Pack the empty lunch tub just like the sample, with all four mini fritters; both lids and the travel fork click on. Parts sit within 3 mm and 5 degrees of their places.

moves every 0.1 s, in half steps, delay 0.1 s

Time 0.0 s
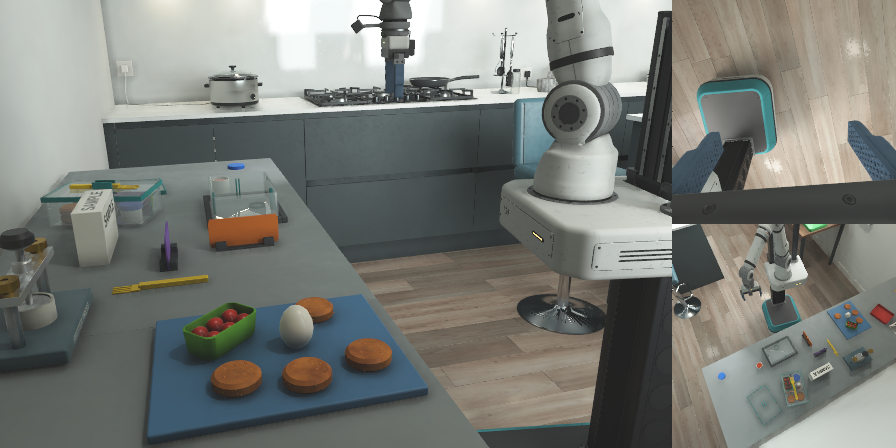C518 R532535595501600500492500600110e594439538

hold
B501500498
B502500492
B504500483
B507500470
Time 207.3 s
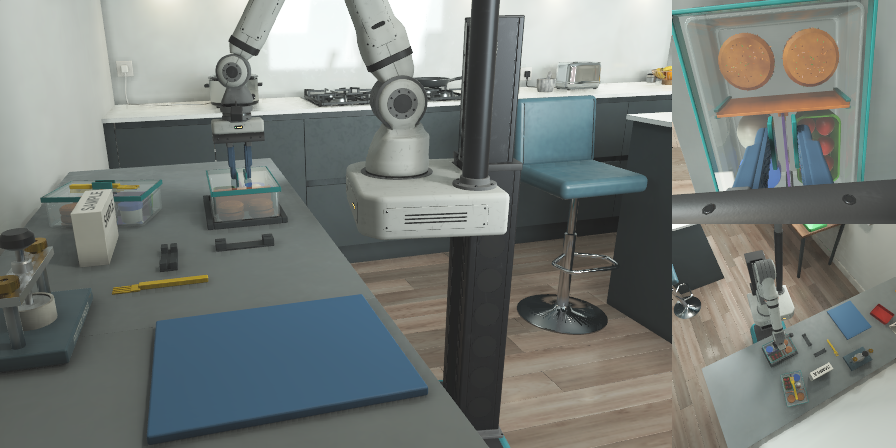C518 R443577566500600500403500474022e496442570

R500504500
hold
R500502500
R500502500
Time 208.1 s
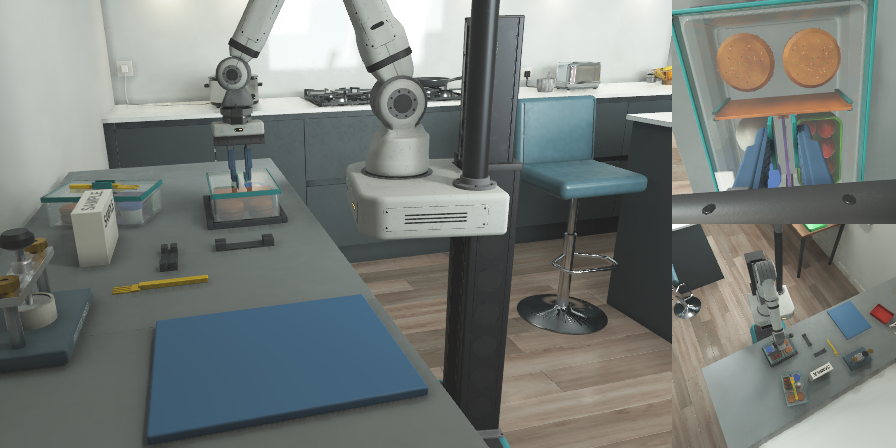C518 R443579566500600500403500474022e495443570

R500502500
R500502500
hold
R500500500
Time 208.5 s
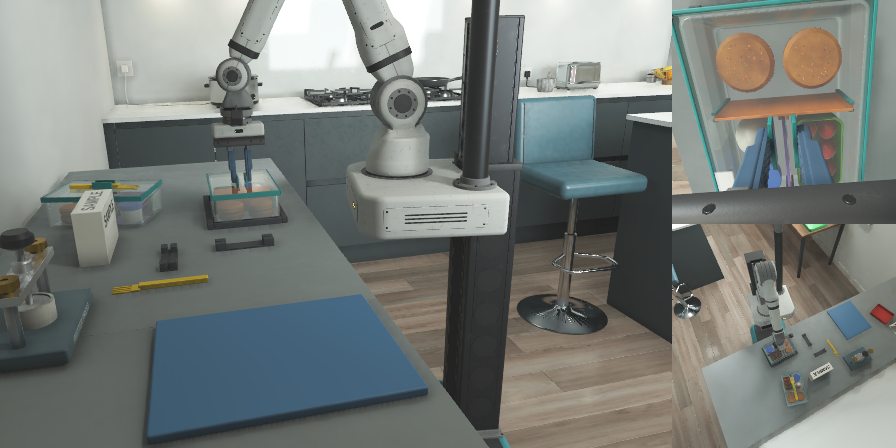C518 R443579566500600500403500474022e494443570

hold
hold
hold
hold
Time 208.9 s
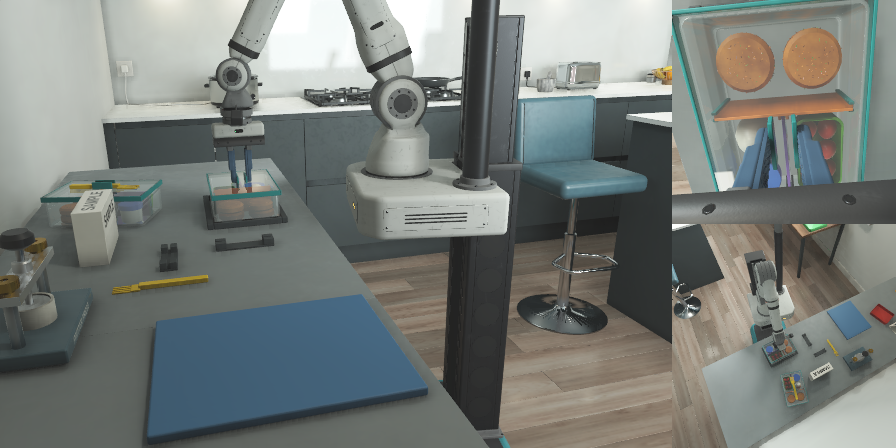C518 R443579566500600500403500474022e494443570

hold
hold
hold
hold
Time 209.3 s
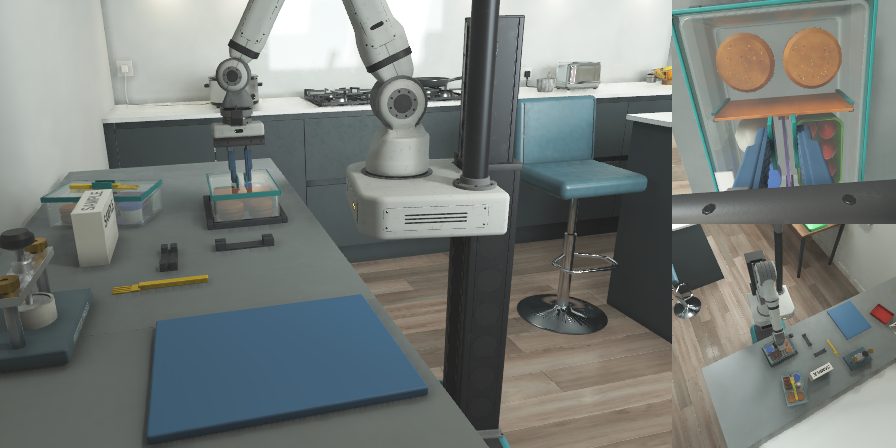C518 R443579566500600500403500474022e494443570

hold
R500502500
hold
R500504500
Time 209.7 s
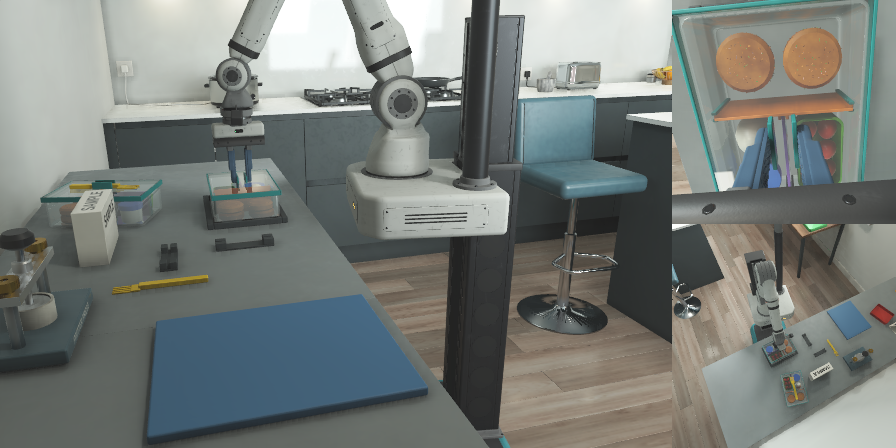C518 R443579566500600500403500474022e494443570

hold
R500506500
hold
R500508500
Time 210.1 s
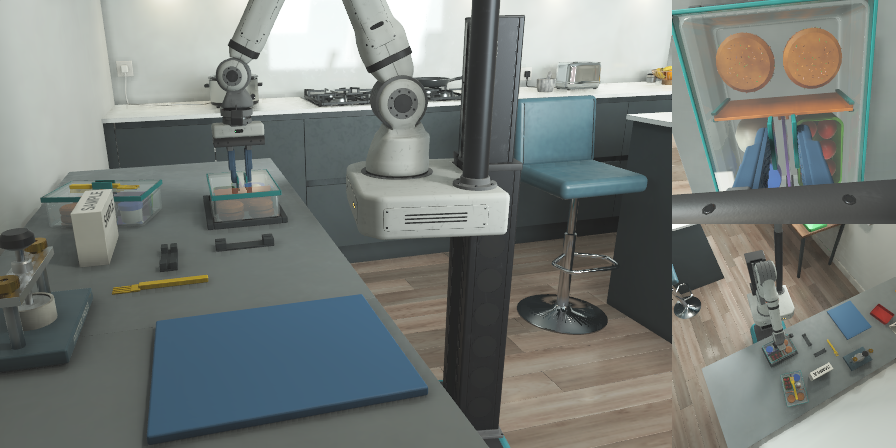C518 R443579566500600500403500474022e494443570

hold
R500510500
hold
R500512500
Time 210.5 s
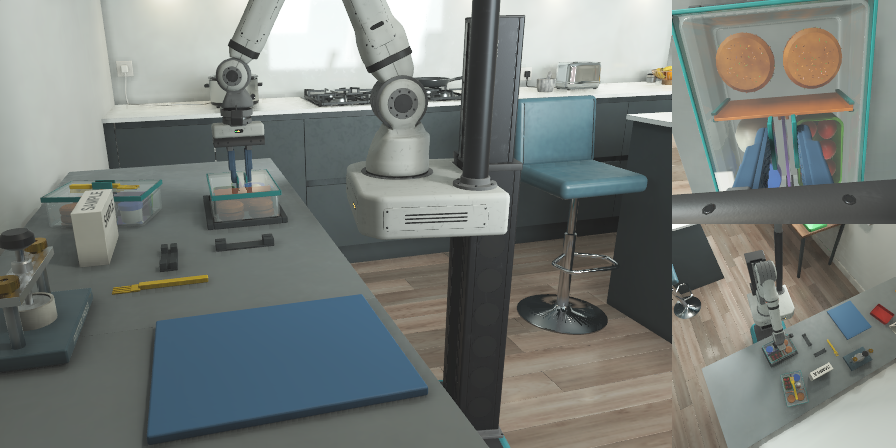C518 R443579566500600500403500474022e494443570

R500514500
hold
R500516500
hold
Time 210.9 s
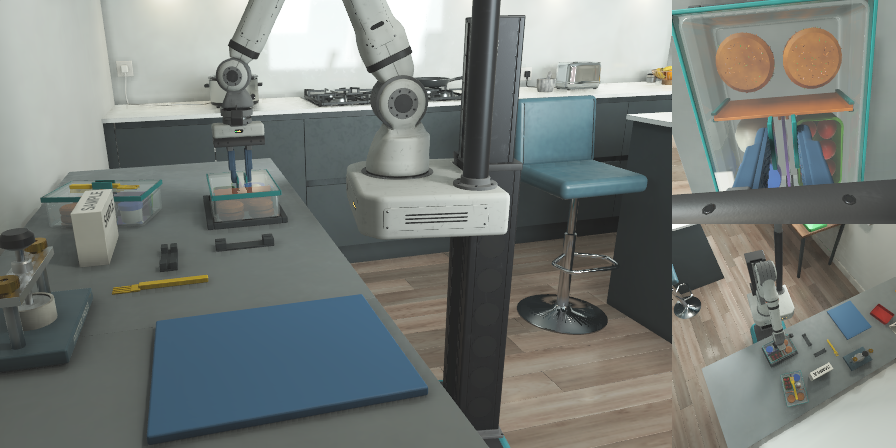C518 R443579566500600500403500474022e494443570

R500518500
R500518500
hold
R500520500
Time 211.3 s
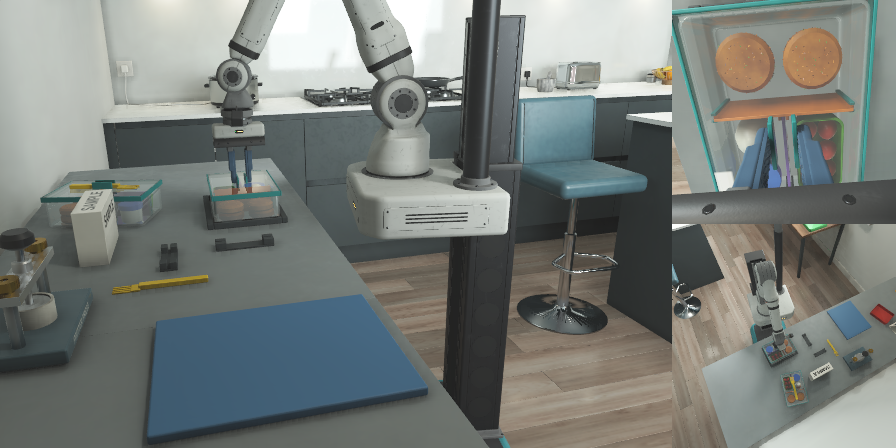C518 R443580566500600500403500474022e494443570

R500522500
hold
R500524500
hold
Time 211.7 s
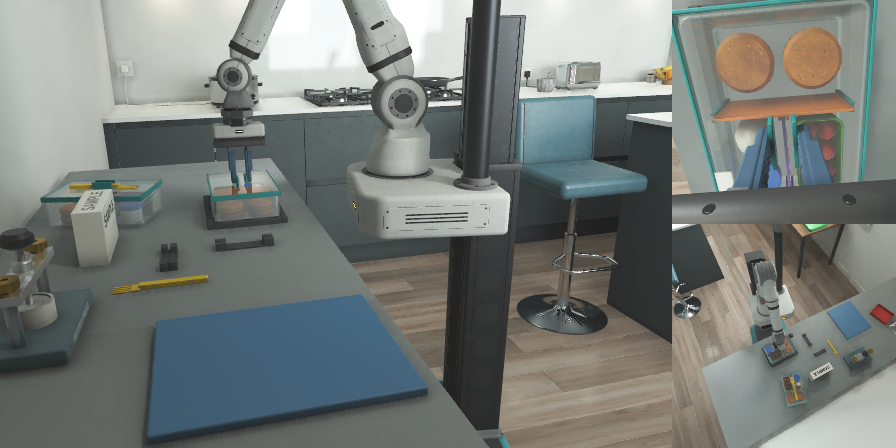C518 R443580566500600500403500474022e494443570

R500526500
R498500500
hold
hold
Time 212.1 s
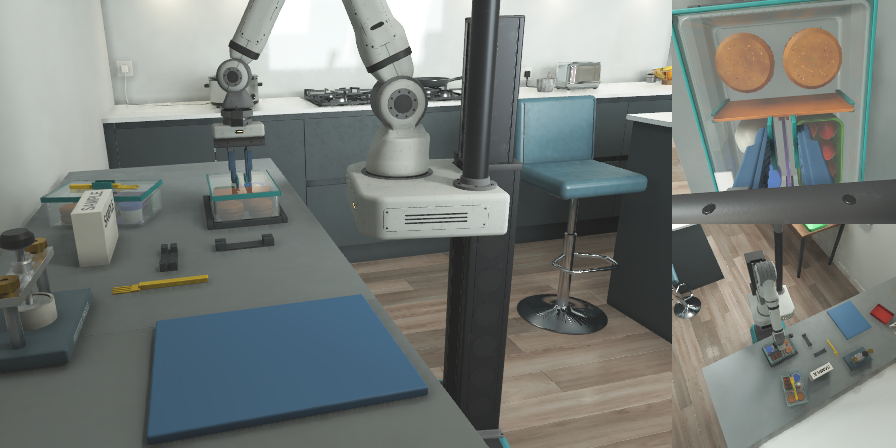C518 R443580566500600500403500474022e494443570

R502500500
hold
hold
R502500500
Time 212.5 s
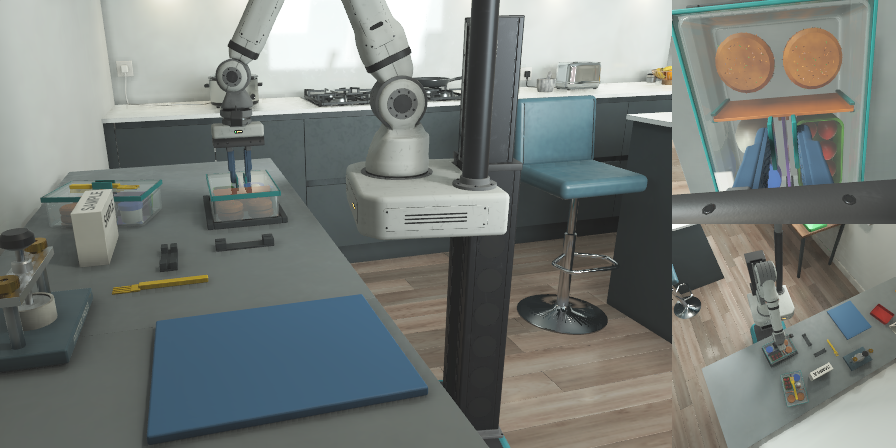C518 R443580566500600500403500474022e494443570

hold
hold
R502500500
hold
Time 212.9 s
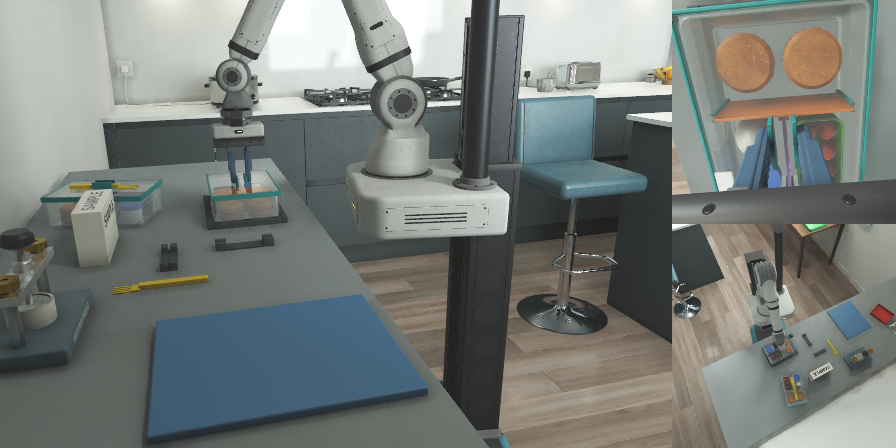C518 R443580566500600500403500474022e494443570

R502498500
hold
hold
hold
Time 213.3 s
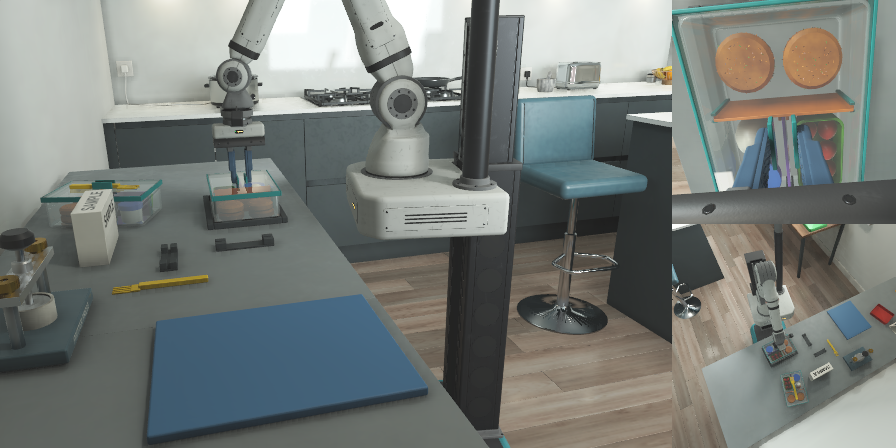C518 R443580566500600500403500474022e494443570

hold
hold
hold
hold
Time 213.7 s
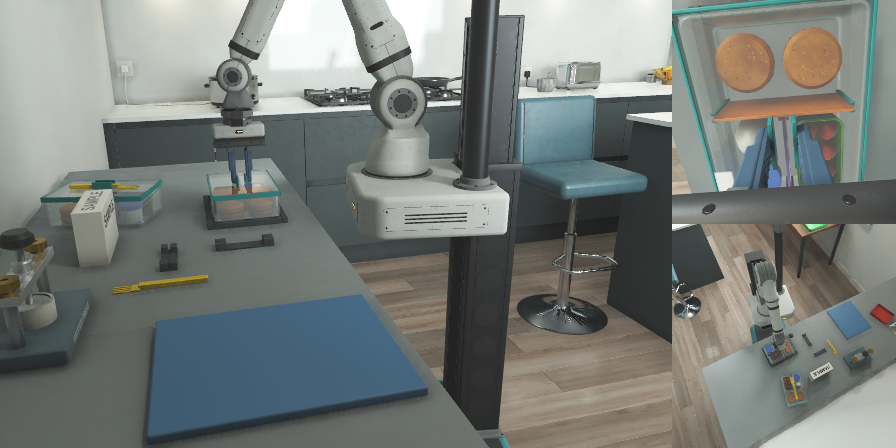C518 R443580566500600500403500474022e494443570

R500500500500500500514
hold
hold
hold
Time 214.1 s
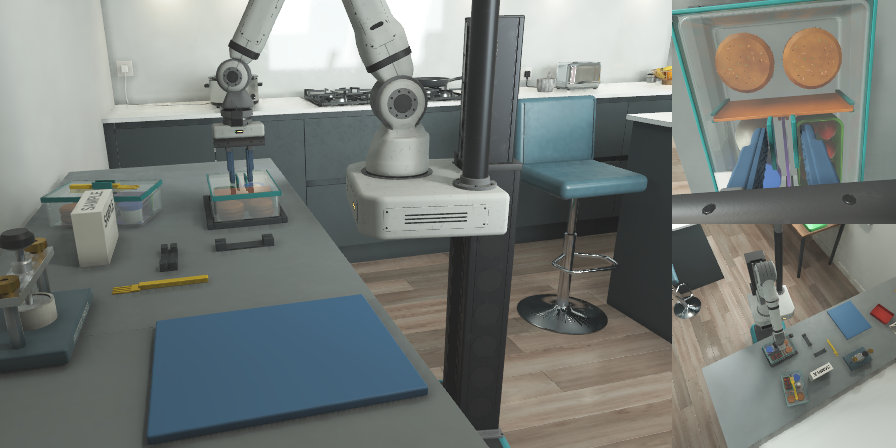C518 R443580566500600500403500474033e494443570

hold
hold
R500486500
R500470500
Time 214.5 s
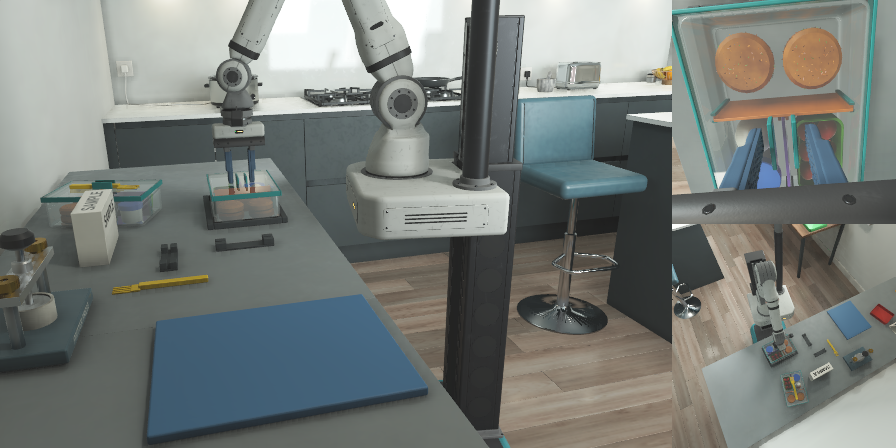C518 R443580566500600500403500474036e494443570

R500456498
R500452492500498500500
R497462470500486500500
R496476448500474498500
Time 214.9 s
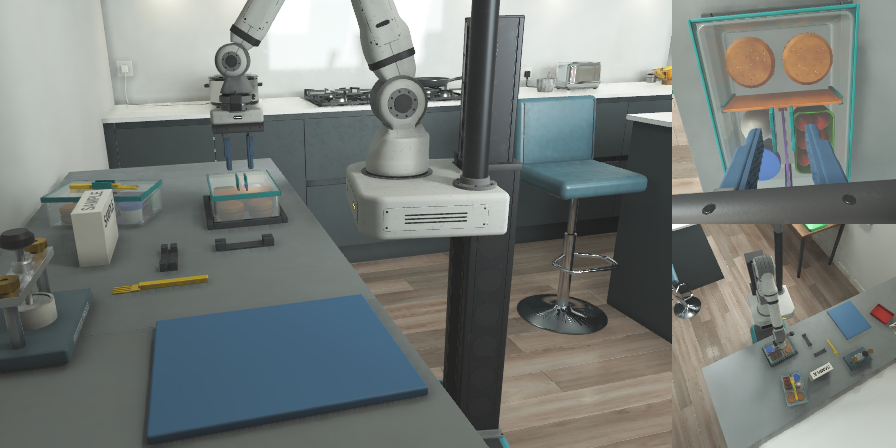C518 R443571565500600500404500473036e501441570

R494490430500468498500
R493500424500464500500
R494504421500464500500
R495502423498464500500
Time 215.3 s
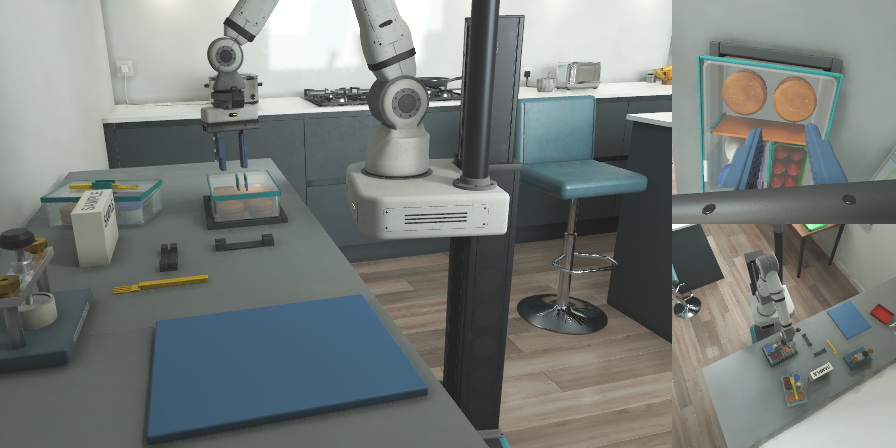C518 R442569550500600501413500451036e502441566

R494500421498464500500
R496502421498464500500
R494504421500464500500
R495504423500464500500
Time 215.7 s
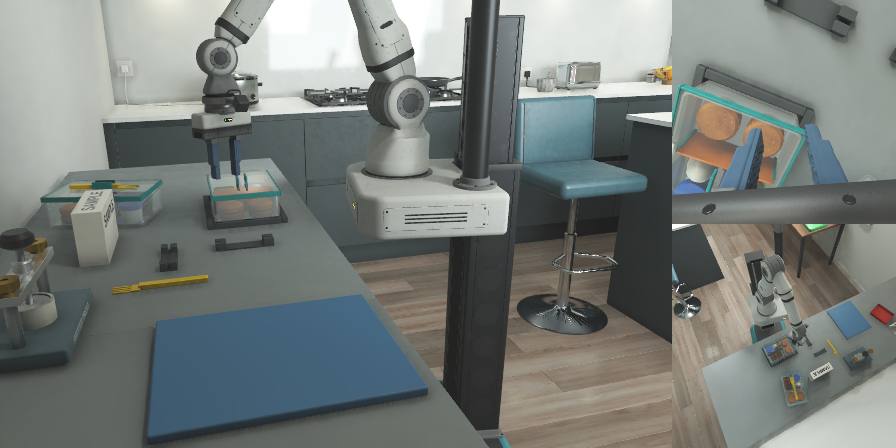C518 R441569534500600500429500430036e499442560

R493504424498464499500
R495502423498464499500
R492504422498464500500
R494504421500464500500
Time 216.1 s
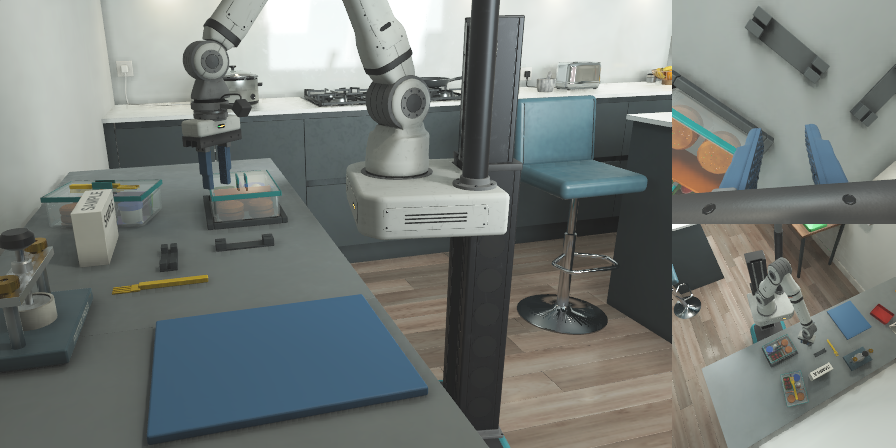C518 R439570518500600500449500414036e496445552

R494504421500464500500
R492504422498464500500
R495504423498464500500
R495502423498464500500
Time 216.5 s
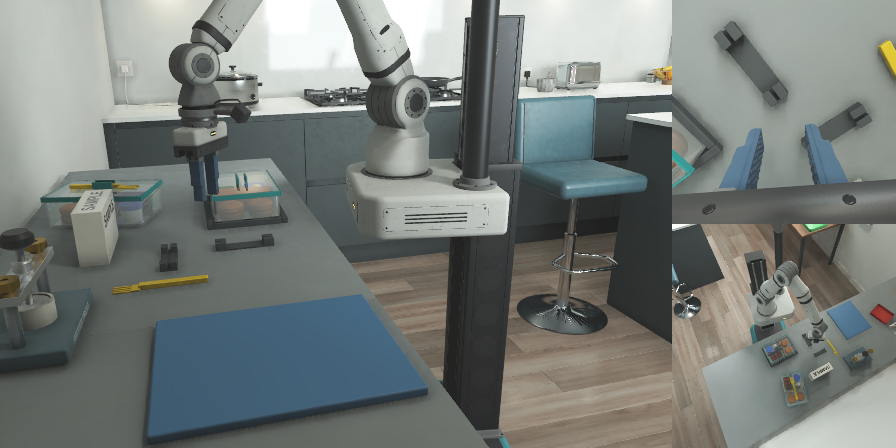C518 R438571502500600500473500404036e492449544

R495502423500464500500
R494502421500464500500
R492504422498464500500
R493506424498466500500
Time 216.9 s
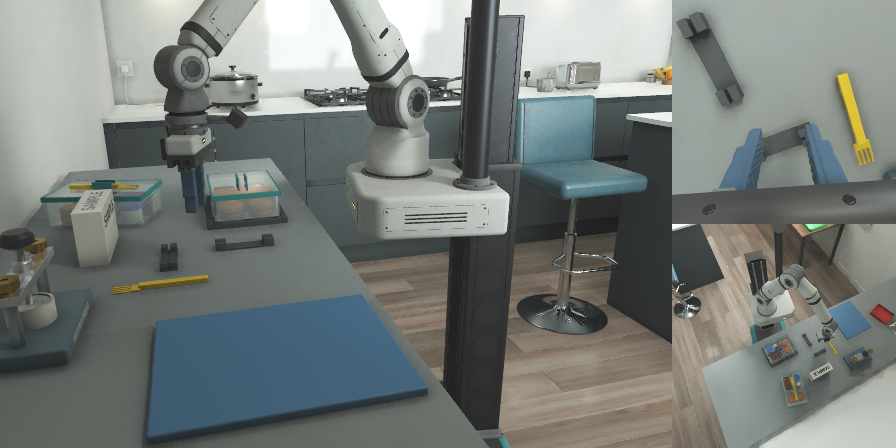C518 R436572485500600501499501400036e490453535

R493522428500470500500
R495538433500474500497
R496550446498480500500
R496550456498486500496
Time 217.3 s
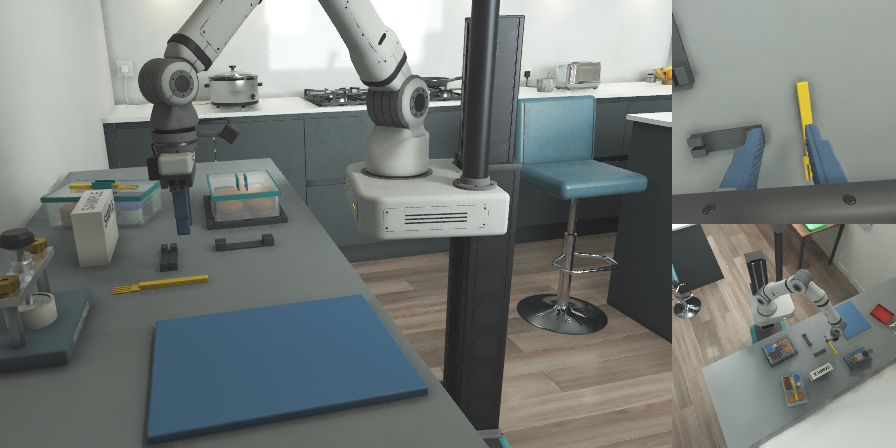C518 R435577471500600501520501402036e486461525

R497542468500492500500
R497532476500494500500
R499518488
hold
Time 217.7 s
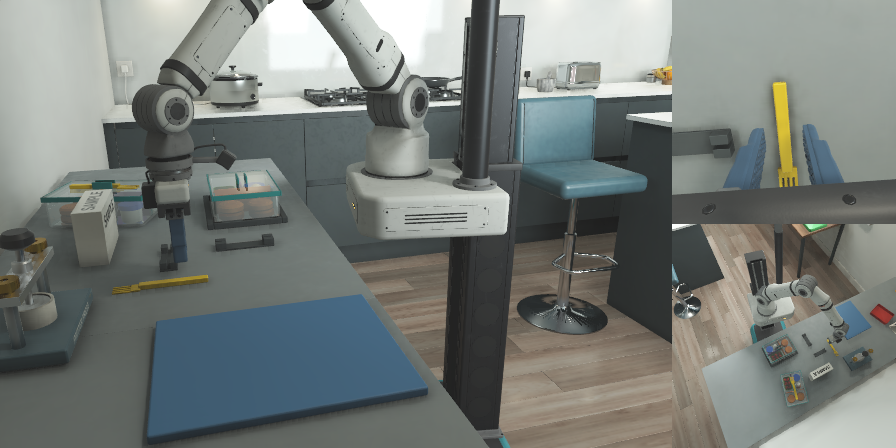C518 R434585464500600501526501404032e483468518

hold
hold
hold
hold
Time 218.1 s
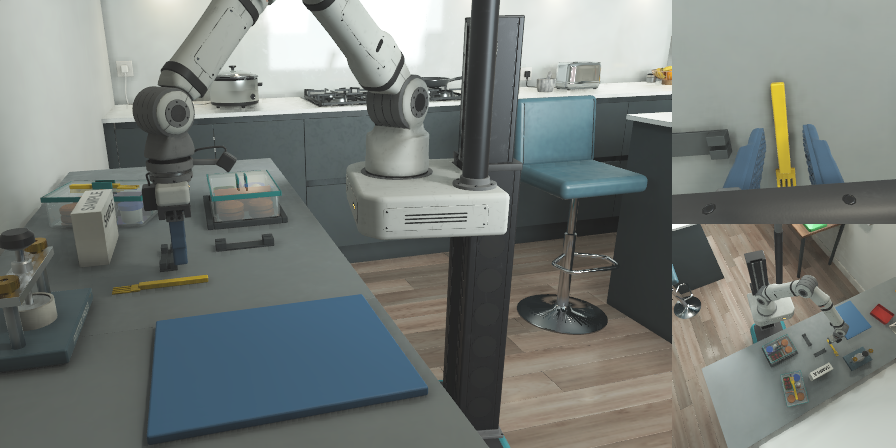C518 R435586464500600500526500404032e483468518

R500502502
R500506500
R498508500
R498508500
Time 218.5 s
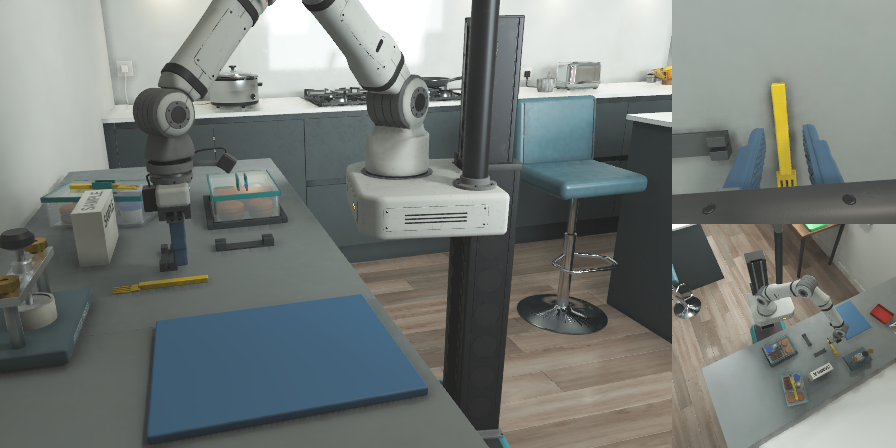C518 R434586464500600500526500404032e482468518

R500508502500500500497
R500510502
R500510500
R498510500
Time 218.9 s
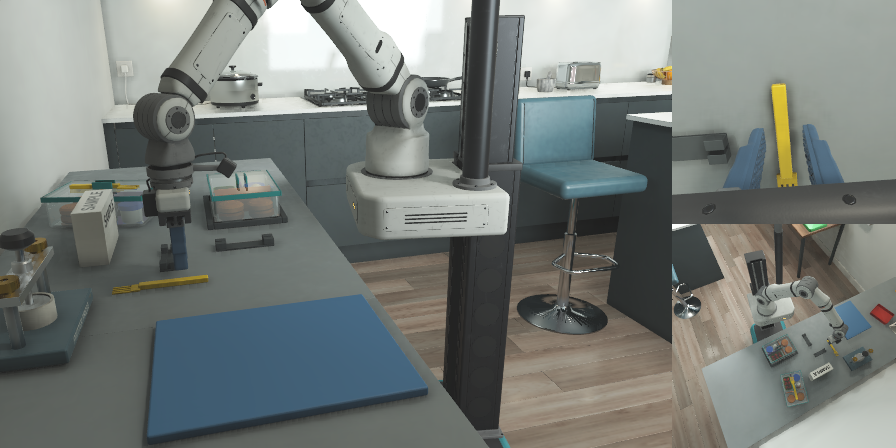C518 R434588465500600500526500404029e482469517

R498510500500502500500
R500510502
R500510502
R500510502
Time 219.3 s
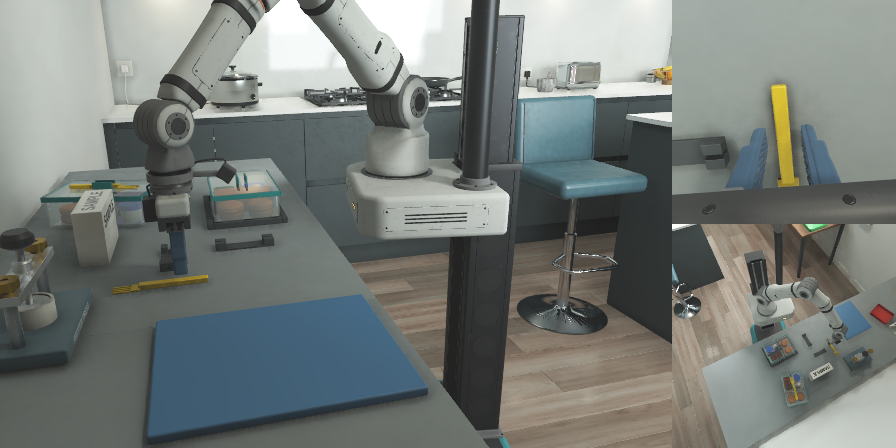C518 R434591465500600500526500403029e481471517

R500510502500500500497
R500510500
R500510500
R500510500
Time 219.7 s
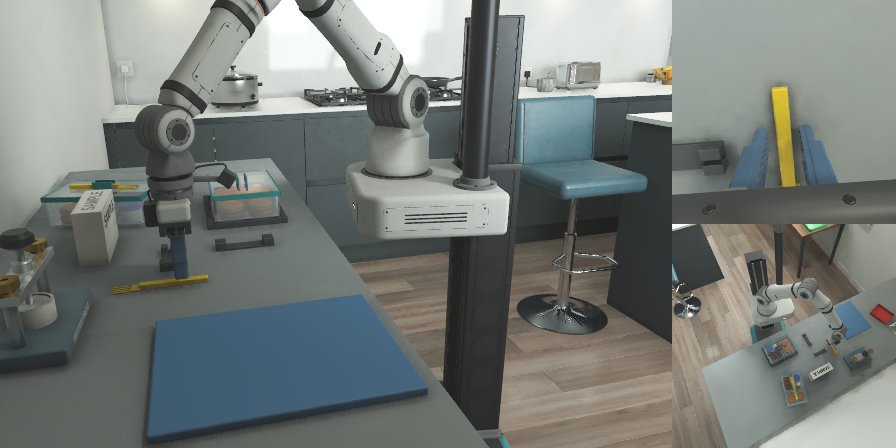C518 R434593465500600500526500403026e480472516

R500510502
R500510502
R500508500
R500508500
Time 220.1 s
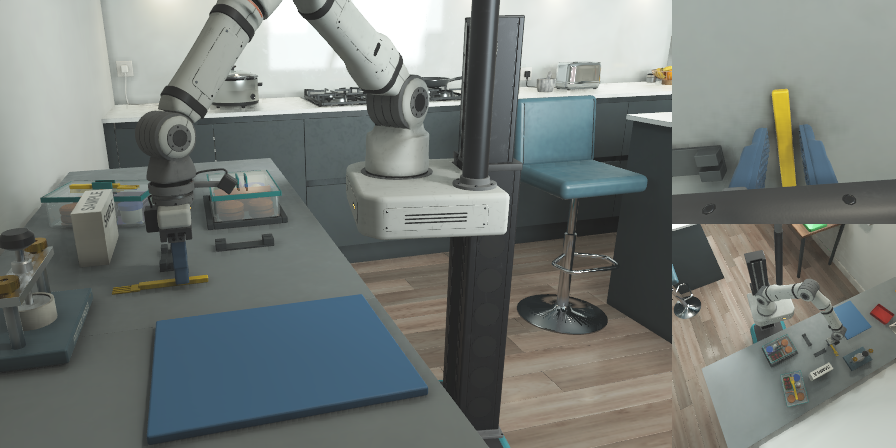C518 R434595465500600500526500403026e480473516

R500506500
R500506500
R500504500
hold
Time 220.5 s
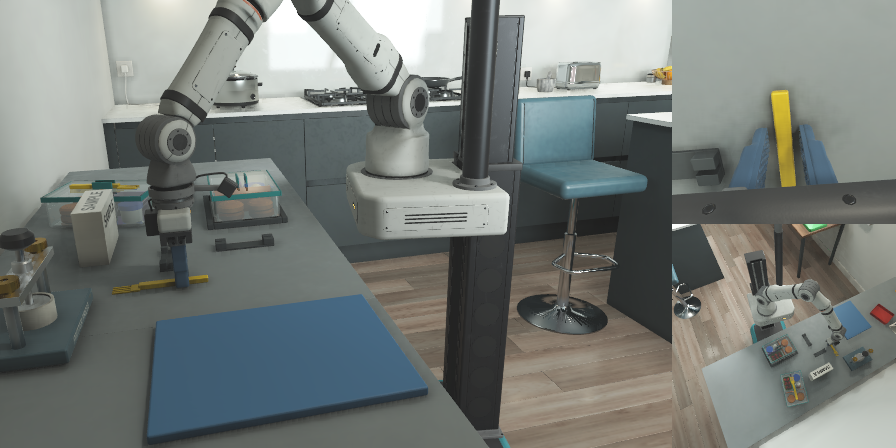C518 R434596465500600500526500403026e479473515

hold
hold
R502500500500500500474
hold
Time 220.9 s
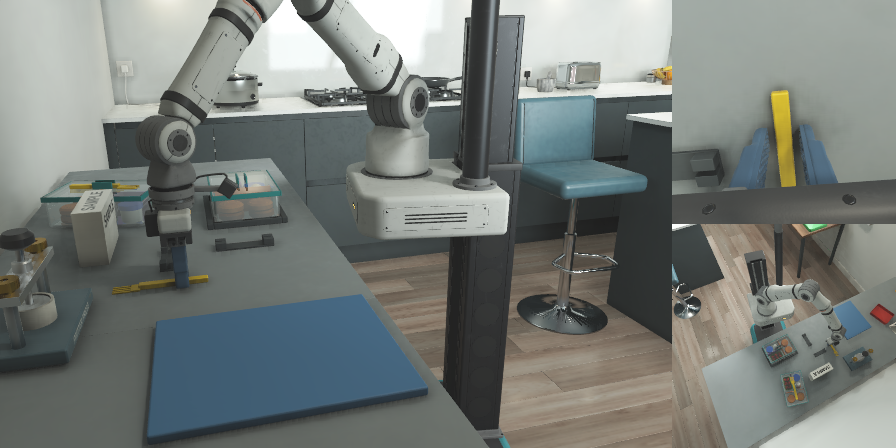C518 R434596465500600500526500403026e479474515

hold
hold
hold
hold
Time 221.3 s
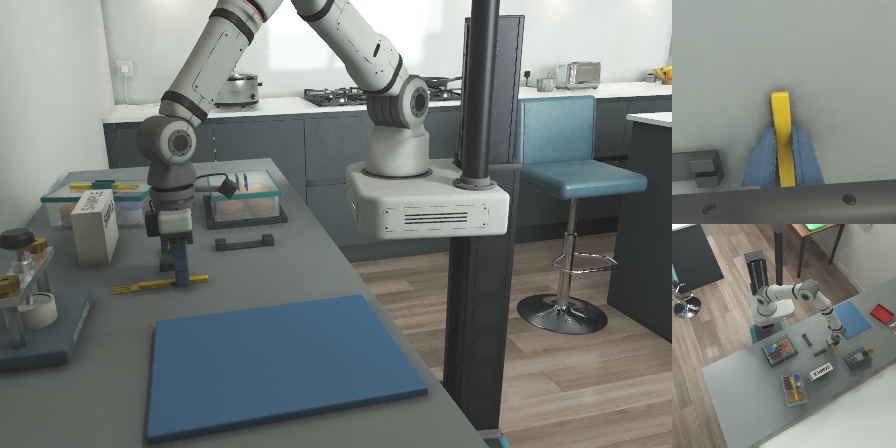C518 R434597465500600500526500403013e479474515

hold
hold
R500486500
R500472500
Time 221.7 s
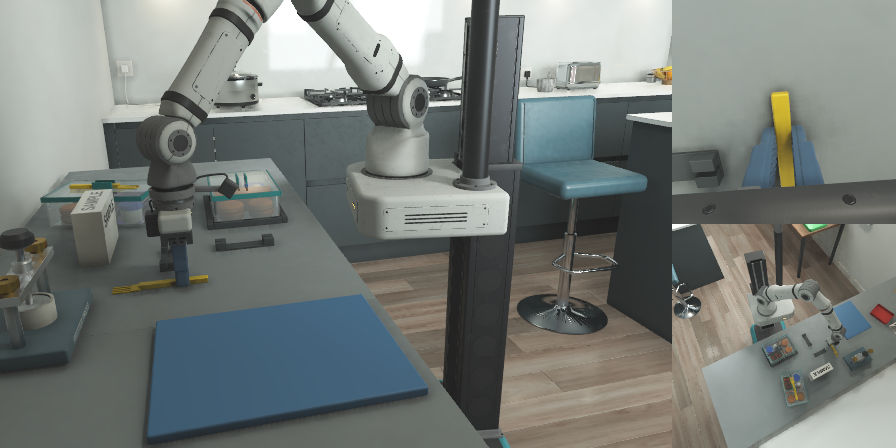C518 R434596465500600500526500403012e479474515

R500456502
R501446506500502500500
R503444522500512500500
R505450540500524500500
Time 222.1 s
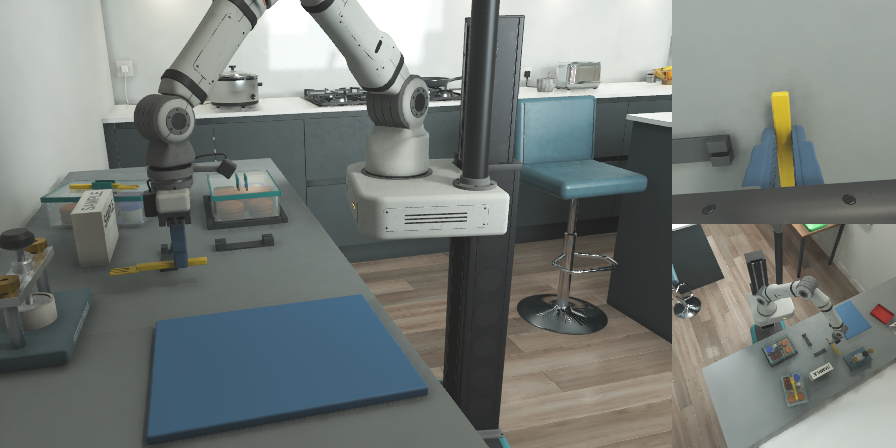C518 R434587466500600500524500403012e482469518

R508460552500532500500
R507468558500536500500
R508472562500538500500
R509472564500538500500
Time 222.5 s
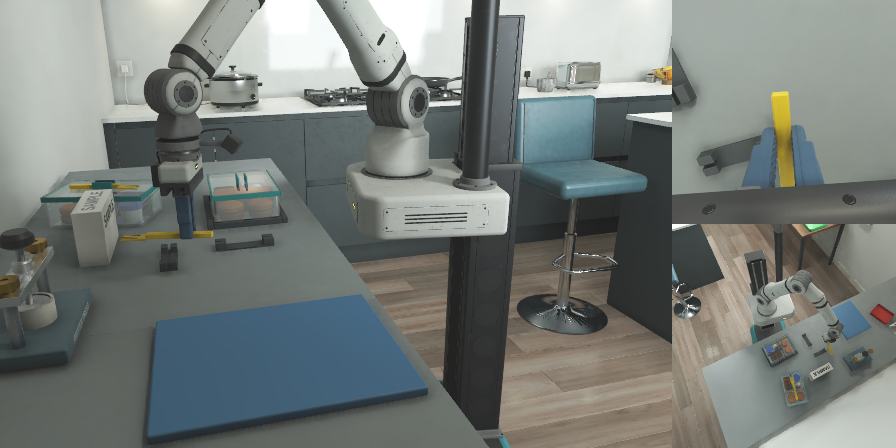C518 R436579477500600500501500400012e485461526

R511470563502538500500
R511470563502538500500
R509472564500538500500
R509474568500538500500
